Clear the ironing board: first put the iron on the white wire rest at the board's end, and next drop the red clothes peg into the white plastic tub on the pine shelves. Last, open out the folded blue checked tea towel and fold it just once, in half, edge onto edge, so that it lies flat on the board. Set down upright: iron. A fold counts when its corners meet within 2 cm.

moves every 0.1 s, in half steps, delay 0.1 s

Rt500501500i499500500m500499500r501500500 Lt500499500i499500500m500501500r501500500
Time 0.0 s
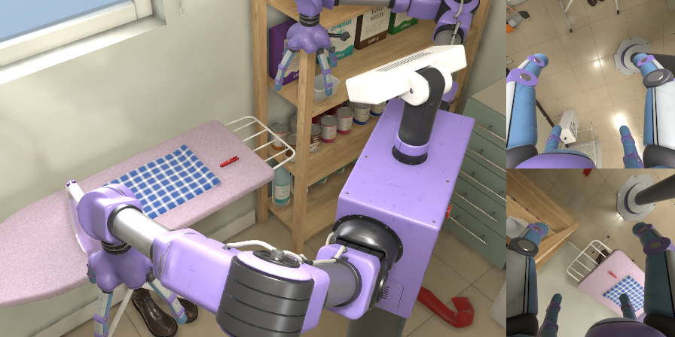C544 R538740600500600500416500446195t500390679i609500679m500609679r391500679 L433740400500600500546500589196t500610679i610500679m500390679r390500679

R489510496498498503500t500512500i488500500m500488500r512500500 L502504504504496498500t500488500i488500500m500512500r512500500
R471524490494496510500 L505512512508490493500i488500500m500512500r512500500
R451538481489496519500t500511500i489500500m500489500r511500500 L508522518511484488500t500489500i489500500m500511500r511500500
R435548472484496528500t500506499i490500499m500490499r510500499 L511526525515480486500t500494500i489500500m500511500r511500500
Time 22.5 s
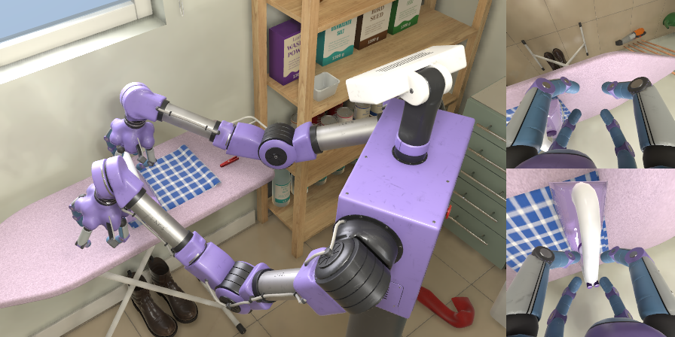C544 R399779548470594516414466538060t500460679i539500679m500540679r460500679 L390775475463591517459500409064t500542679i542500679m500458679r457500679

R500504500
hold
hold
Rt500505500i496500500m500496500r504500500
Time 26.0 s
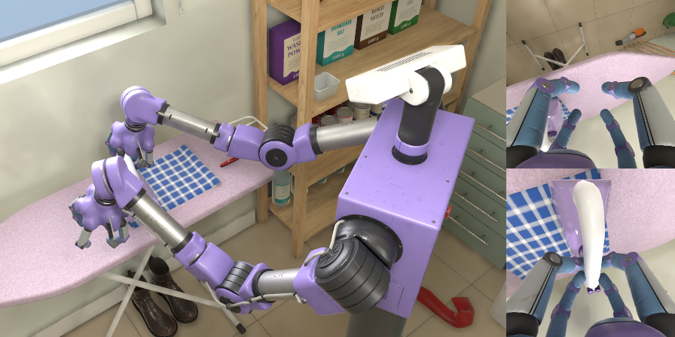C544 R398781548470594516414466538032t500476677i529504677m505528675r480495675 L390775475463591517459500409064t500542679i542500679m500458679r457500679

R500440500t501526483r527518482
R503414499t502526483i461484472m485468480r528519481
R518406508t502527483i461483472m485468480
R540422523498498499500t502526483m484468480r528520481
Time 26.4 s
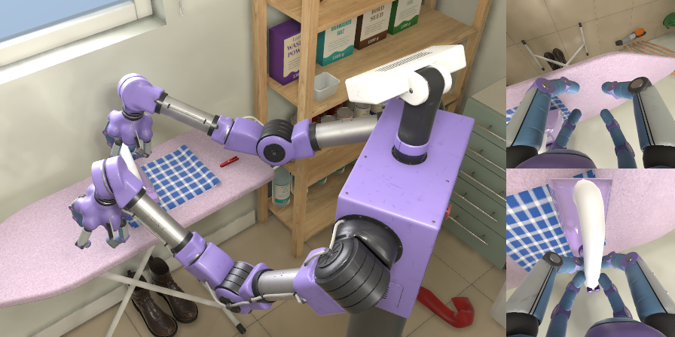C544 R399768548469594516414465538032t500476677i529504677m505528676r480495675 L390775475463591517459500409064t500542679i542500679m500458679r457500679

R562454541498496499500t502527483i462482472
R577482551498496499500t502527483r528521480
R583496553498496499500t502527483i461481472m483468480
R585498554499496497500t502527483r528522481
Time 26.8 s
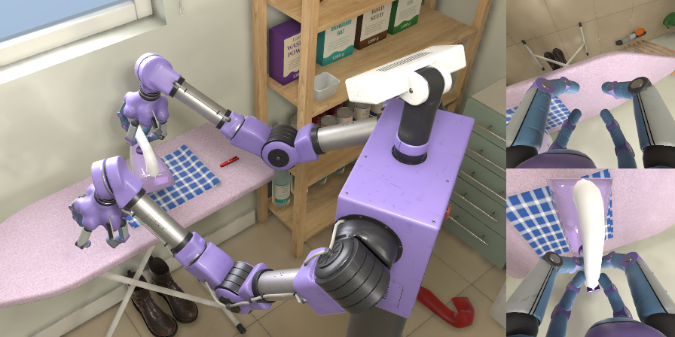C544 R412761557468594515413465536032t500476677i529503677m505528676r480495675 L390775475463591517459501409064t500542679i542500679m500458679r457500679

R585500554499496497500t502527483i461480472
R585500554499494497500t502527482i461480471m482468480r528523480
R586500552t502527482i461479471
R585500554498496499500t502527482m481468480
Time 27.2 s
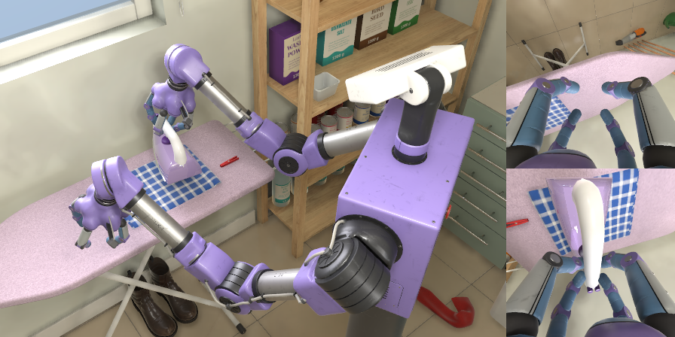C544 R430761569468594514412465532032t500476677i529503677m505529676r480496675 L390775475463591517459501409064t500542679i542500679m500458679r457500679

R585500554498494499500t502527482
R585500554498494496500t502527482i461479471
R585500554498496496500t502527482m480468480
R582500554498496499500t503527482
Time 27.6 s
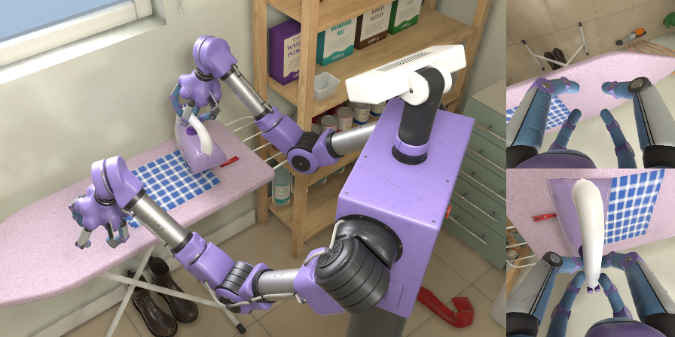C544 R449762580467594513411465529032t500476677i529503677m505529676r480496675 L390775475463591517459501409064t500542679i542500679m500458679r457500679

R584502555498496499500t503527482
R584502555499496497500t503527482m479468479
R584500555498494496500t503527482
R584500555497494498500t503527482
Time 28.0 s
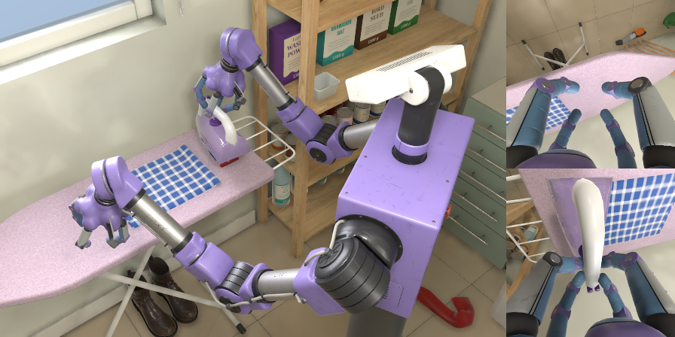C544 R466763591467594513410465526032t500476677i529503677m504529676r480495675 L390775475463591517459501409064t500542679i542500679m500458679r457500679

R586502555498496499500t503527482m478468479
R586502555498496499500t503527482
R585502554497494498500t503528482
R583500553t503528482m478468479
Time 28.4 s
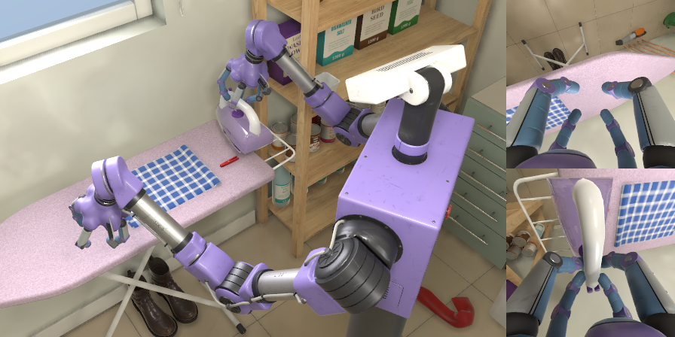C544 R484764603467594511409465522032t500476677i529503677m504529676r480495675 L390775475463591517459501409064t500542679i542500679m500458679r457500679

R579504548498496499500t503528482m477468479
R570516543498496499500t503528482i462478472
R551528532497496501500t503528482
R528536516t503528482
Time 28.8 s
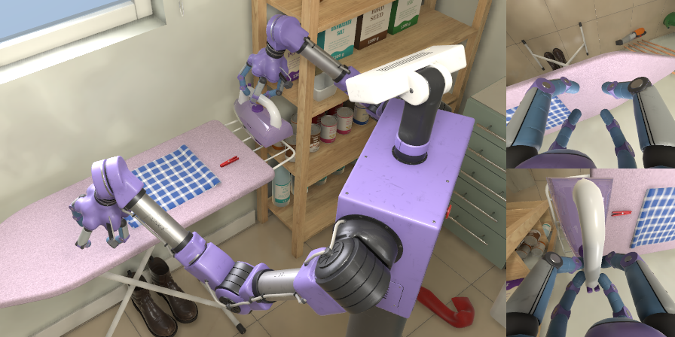C544 R500768613468594510408466520032t500476677i529503677m504529676r480495675 L390775475463591517459501409064t500542679i542500679m500458679r457500679

R511536504t503528482m476468479
R503530502500500500500t503528482
R502522501t503528482
R503518499t503528482
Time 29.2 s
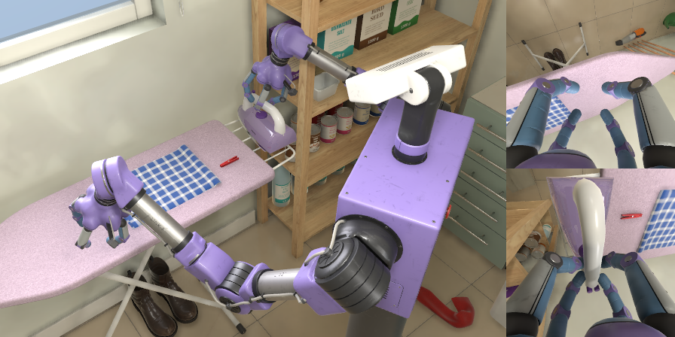C544 R502776615467594509408466519033t500476677i528503677m504529676r480495675 L390775475463591517459501409064t500542679i542500679m500458679r457500679

R503512499t504528481
R503502499t504528481
Rt504528481
Rt504528481
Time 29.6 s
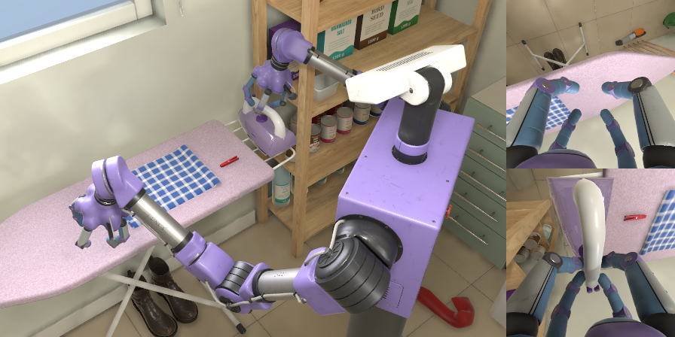C544 R502780614467594509408466519033t500476677i528503677m504529676r480495676 L390775475463591517459500409064t500542679i542500679m500458679r457500679

Rt504528481
Rt504528481
Rt504528481
R501494498t504528481
R501496498t504528481
Rt504528481
Rt504528481
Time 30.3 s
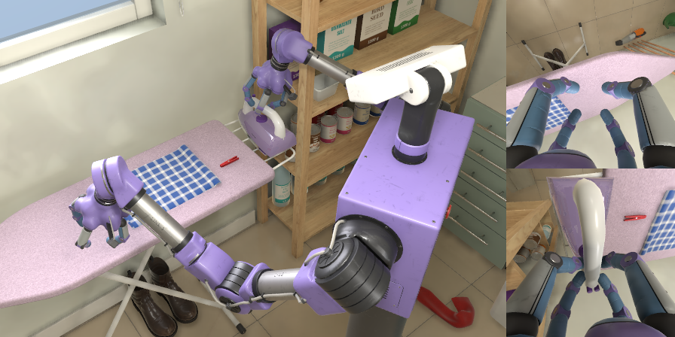C544 R502780614467594509408466519033t500476677i528503677m504529676r480495676 L390775475463591517459500409064t500542679i542500679m500458679r457500679

Rt504528481
Rt504528481
R501500498t504528481
R501510498t504528481
R503516499497500501500t504528481
R503514499t504528481
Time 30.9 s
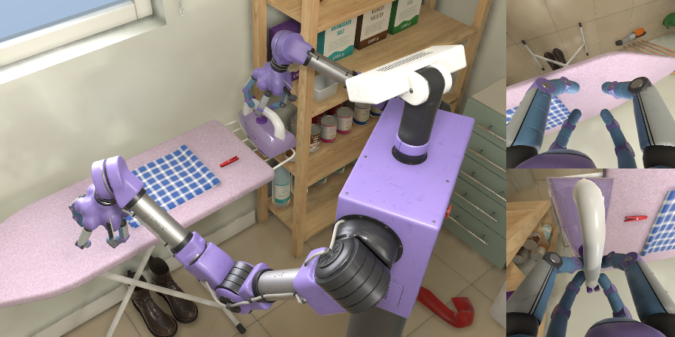C544 R502782614467594509408466519033t500476677i528503677m504529676r480495676 L390775475463591517459500409064t500542679i542500679m500458679r457500679

R503512499t504528481
R501510498t504528481
R500502500t504528481
Rt504529480
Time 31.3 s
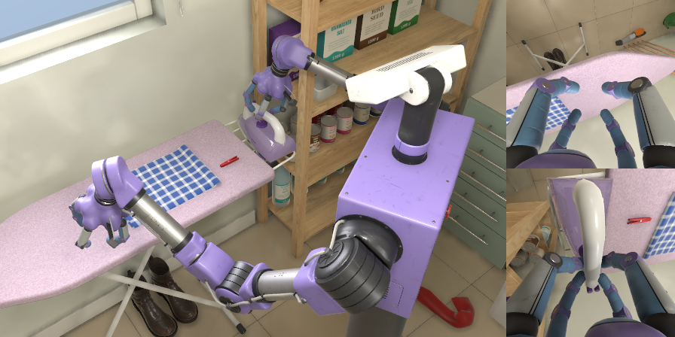C544 R502786614467594509408466519033t500476677i529503677m504529676r480495675 L390775475463591517459500409064t500542679i542500679m500458679r457500679

Rt504529480
Rt504529480
R500504500498500499500t503524485i467482478m481473484r524519485
R500502500t501509495i487496494m496489496r509504496
Rt500499500i501500500m500501500r499500500
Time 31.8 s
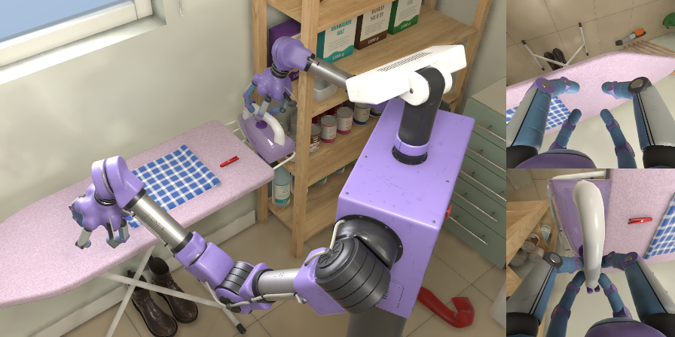C544 R502787614466594510408465519033t500476677i529503678m504529676r480495675 L390775475463591517459500409064t500542679i542500679m500458679r457500679

R502494501t500497500i502500500m499503500r497500500
Rt500496499i504499499m498505500r494501500
R502494501t500490500i507497499m495510501r486504502
R502496501t500489501i507496500m495512502r486504503
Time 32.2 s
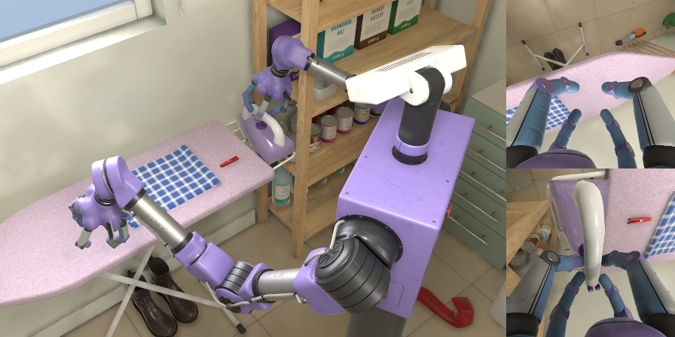C544 R502786614467594509408465519041t500472677i534504678m504532676r476495675 L390775475463591517459500409064t500542679i542500679m500458679r457500679

Ri507495500m496507502r489504503
R501498498t500497501i503497501m498499501
Ri500499501m500496501
Ri497501500
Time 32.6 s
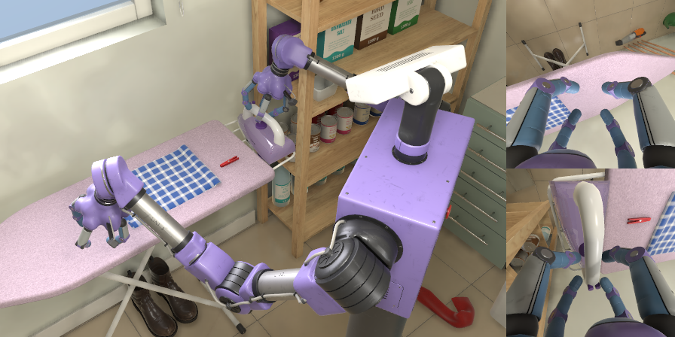C544 R502785614467594509408466519058t500462679i541499678m500540678r464499678 L390775475463591517459500409064t500542679i542500679m500458679r457500679

Ri497501500
hold
R500498500
R503480499
R507458500
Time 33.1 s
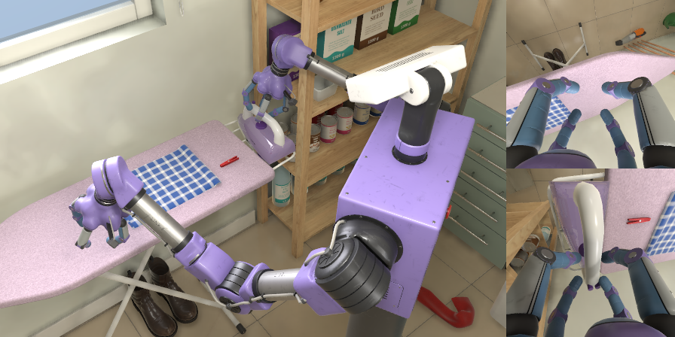C544 R502785614467594509408466519055t500462679i538500679m500537679r464499678 L390775475463591517459500409064t500542679i542500679m500458679r457500679

R506432497499502502500r499501500
R502416492496502502500
R481422477493502505500
R457444463489502507500
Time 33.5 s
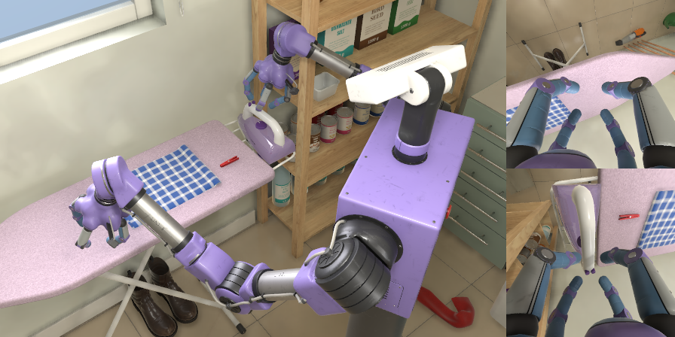C544 R503772613466594508409465521055t500462679i538500679m500537679r463500679 L390775475463591517459500409064t500542679i542500679m500458679r457500679

R440484452493496505500
R435522444503490499500
R437548441510488494500
R442560441512490491500
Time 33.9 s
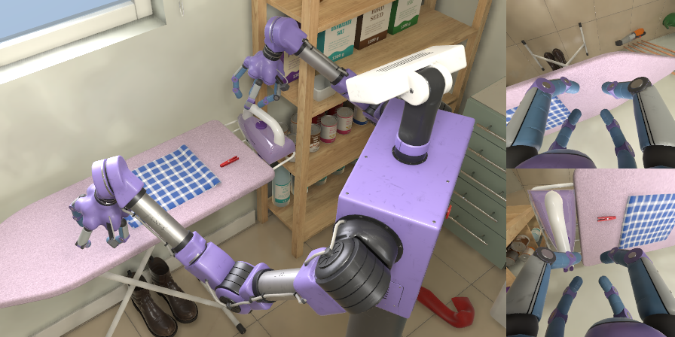C544 R492767603463593504409463519055t500462679i538500679m500537679r463500679 L390775475463591517459500409064t500542679i542500679m500458679r457500679

R446566441510494490500
R450568439510496487500
R457568438507502483500
R464566442504506481500
